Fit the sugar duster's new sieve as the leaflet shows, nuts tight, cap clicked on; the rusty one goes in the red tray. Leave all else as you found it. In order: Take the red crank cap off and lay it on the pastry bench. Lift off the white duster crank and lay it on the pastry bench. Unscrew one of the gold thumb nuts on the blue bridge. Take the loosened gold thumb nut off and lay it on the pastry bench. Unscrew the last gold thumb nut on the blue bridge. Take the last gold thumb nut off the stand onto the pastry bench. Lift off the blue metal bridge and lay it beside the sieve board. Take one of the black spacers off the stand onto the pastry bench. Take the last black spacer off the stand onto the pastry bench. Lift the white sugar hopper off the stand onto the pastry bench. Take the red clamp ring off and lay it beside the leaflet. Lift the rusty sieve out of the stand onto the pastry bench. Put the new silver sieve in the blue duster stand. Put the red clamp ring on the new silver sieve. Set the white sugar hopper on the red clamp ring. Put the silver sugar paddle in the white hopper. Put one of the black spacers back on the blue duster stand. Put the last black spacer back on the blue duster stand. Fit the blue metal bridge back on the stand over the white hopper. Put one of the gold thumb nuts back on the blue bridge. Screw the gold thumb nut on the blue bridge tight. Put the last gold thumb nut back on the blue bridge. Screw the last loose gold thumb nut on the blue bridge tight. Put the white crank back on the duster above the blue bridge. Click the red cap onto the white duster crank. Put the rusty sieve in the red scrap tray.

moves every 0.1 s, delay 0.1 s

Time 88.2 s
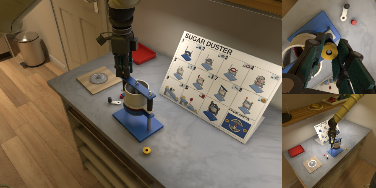C540 R485616419501600500502500600024e514482331

R499497500500454500500e514519488
R499497500499474500500
hold
R499498500500499500500
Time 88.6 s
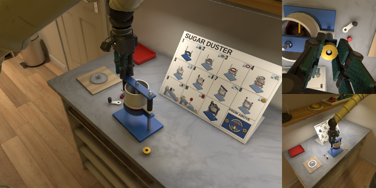C540 R485616419500600500450500587024e518487328

hold
hold
R499498499500501500516
hold
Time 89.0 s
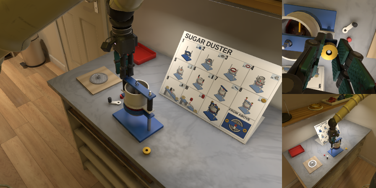C540 R485616419500600500450500587024e518487327

hold
hold
R499500500500507500500
R499500500500527500500
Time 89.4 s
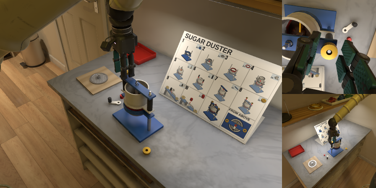C540 R485615419500600500452500588040e518486327

R499499500500546500500e486482511
R499499500500553500500
R499499500500554500500e482478514
R499499500500555500500
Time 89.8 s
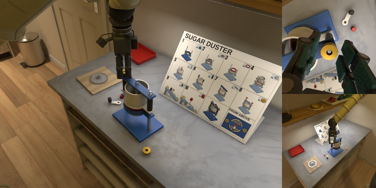C540 R485615419500600500516500599040e511477333

R499500500500556500500e476475519
R499500500500556500500
R499499500500557500500
R499499500500557500500e468475523
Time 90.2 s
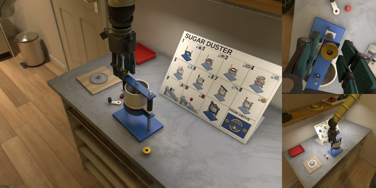C540 R484615419500600500579500562040e503469340

R499499500500557500500
R500499500500557500500
R500499500500556500500
R499500500500556500500e465484526
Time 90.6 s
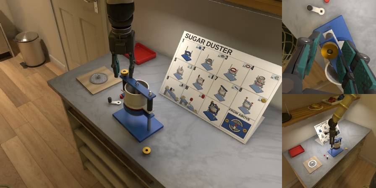C540 R484615419500600500595500470040e483456354

R499501500500557500500
R500501500500556500500
R500500501500556500500
R499499500500556500500e470494521
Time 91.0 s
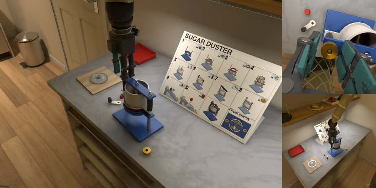C540 R484616419500600500540500408040e468451366

R499499500500557500500
R500500499500556500500
R501500500500556500500
R499500500500556500500
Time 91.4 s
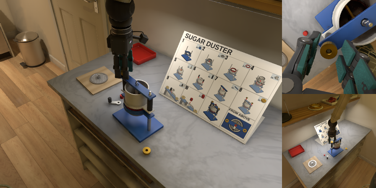C540 R484616419500600500456500410040e455450376

R499499500500556500500e473501519
R500500500500556500500
R500500500500556500500
R500500500500556500500e469505522
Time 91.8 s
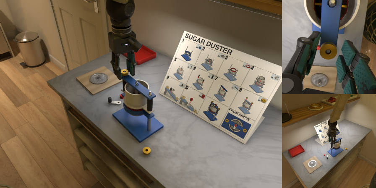C540 R485616419500600500403500474040e442451385

R499500500500556500500
R499500500500556499500e467509523
R499500500500557499500
R500500500500556500500
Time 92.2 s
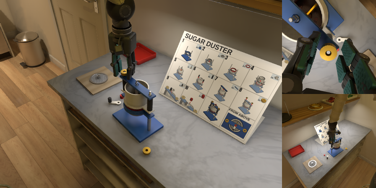C540 R484616419500600500417500556040e428454395

R499500500500552500500
R499500501500532500500
R500500500500511500500
hold
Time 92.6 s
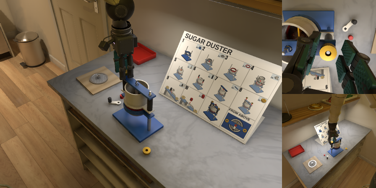C540 R484616419500600500465500594040e418459403

hold
hold
hold
R499499500500500500477
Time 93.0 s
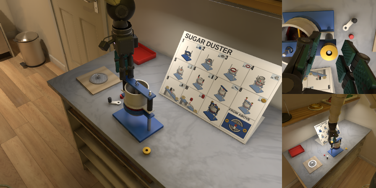C540 R484616419500600500465500594040e418459403

hold
hold
hold
hold
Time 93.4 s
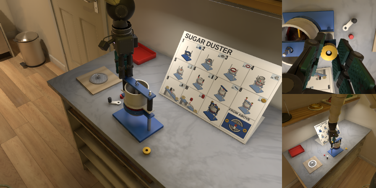C540 R484616419500600500465500594024e418459403

hold
R499499500500487500500
R500498500500464500490e524486481
R500498500500448500500
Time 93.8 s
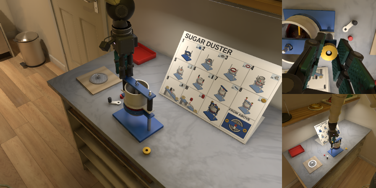C540 R485616419500600500451500587024e419458402

R499497500500443500500
R499497500500443500500e537486472
R499497500500443500500
R499497500500442501500
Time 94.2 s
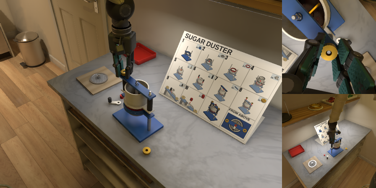C540 R485616419501600500401501511024e437451388

R498497500500442501500
R498497500500443501500
R498498500500443501500e533497475
R498498500500443501500
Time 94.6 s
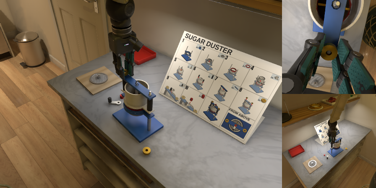C540 R485616419501600500428501431024e450449379

R498498500500443501500
R498498500500442501500e534501474
R498498500499442501500
R498497500499443501500e536505473
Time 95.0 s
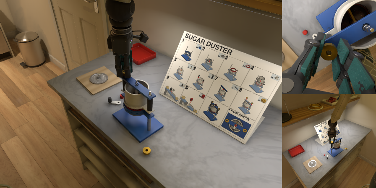C540 R485616419501600500495500400024e460450371

R498497500499443501500
R498497500499442501500
R498497500500442500500e540512470
R498497499500443500500
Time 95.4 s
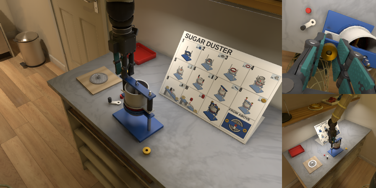C540 R485615419501600500580500440024e479454358

R498497499500443501500
R498497499499442500500e541522468
R498497499500442500500
R498497499500443501500
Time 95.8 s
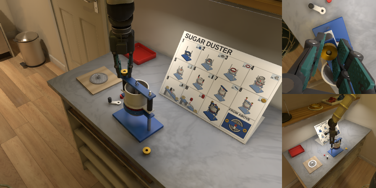C540 R485615419501600500597499523024e495463345

R498498499500443501500e535528473
R499498499500444500500e533529475
R499498499500445500500
R499497499499445500500e525527480
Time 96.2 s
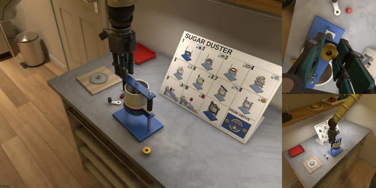C540 R484615419501600500547499588024e508475335

R499497499499445500500
R499497499499446500500e519524484
R499500500500447500500
R499500500500453500500
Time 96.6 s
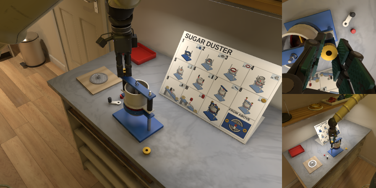C540 R484615419501600500478500597024e515483329

R500496500500472500500
R499492500500491500500e504504493
R499490500e502501493
R500491500e499498495
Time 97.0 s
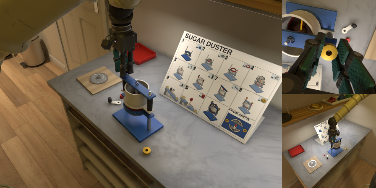C540 R484613419500600500445500584024e519487326

R500495500
R499498500
hold
hold
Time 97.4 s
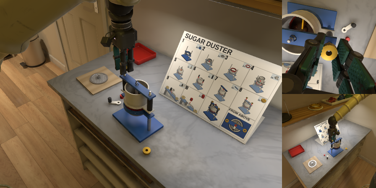C540 R485611419501600500446500584024e518487324

R494493500500507500500
R486489500500516500500
R474499501500527500500
R465515502500536500500e480480537
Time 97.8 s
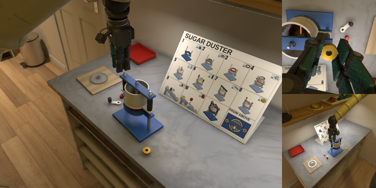C540 R479609419501600500467500594024e514481329

R466527502500539500500e479484545
R472533501500540501500e478488548
R479535500501542501500e477491548
R483535499501542500500e475493549
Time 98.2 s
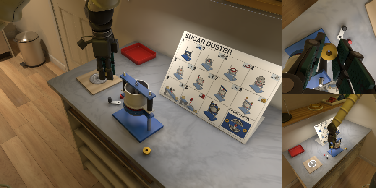C540 R467623420501600500527500596024e504475350

R485534499501542500500e474496549
R487535499500541501500
R490535500500540501500
R493535501501540500500e465504553
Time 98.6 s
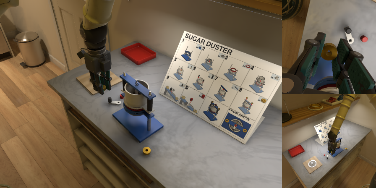C540 R461636419500600499573501569024e496474367

R494535501501538499500e462507554
R495532499500533500500e463510550
R496530498500529500500e462512547
R498529498500527500500e464515543
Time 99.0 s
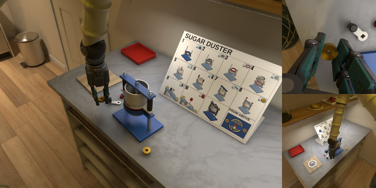C540 R459653420500600500599500516024e477479395

R499527500500523500500e486520528
R499523501500517500500e516525508
R501517500501509500500e522521499
R501511501501503500500e515514498
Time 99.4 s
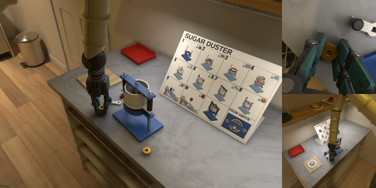C540 R458663419500600499600500492024e475486402

R499505501e507507499
Re503502500
hold
hold
